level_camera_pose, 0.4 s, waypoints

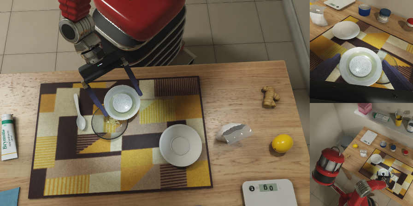R -108 771 275, 42 68 -60, -85 5 -53, 123. Camera 873, 0 94 33, 100 0 0
R473693319542568440415505447123

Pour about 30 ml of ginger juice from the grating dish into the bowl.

R461693320535572440411506455113
